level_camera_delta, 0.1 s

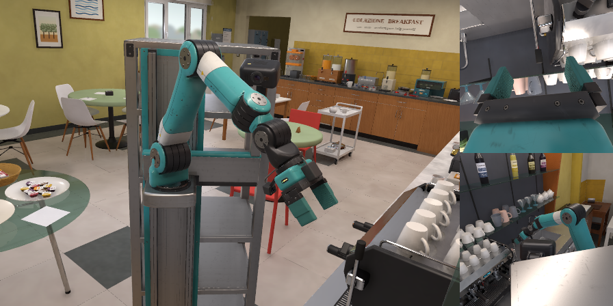R 210 346 682, 55 71 -45, 63 0 77, 94. Camera 761, 2 32 95, 100 -6 0

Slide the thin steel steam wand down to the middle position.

R499499500500500500500
